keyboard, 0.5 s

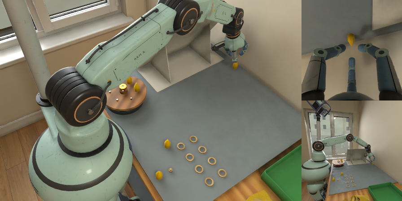R 399 753 920, 35 92 17, 21 -25 94, 34, tips 0 -25 147, 22 13 147, -22 13 146. Base. Camera 844, -1 76 65, 100 1 0

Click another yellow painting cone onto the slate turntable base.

> d5 f11
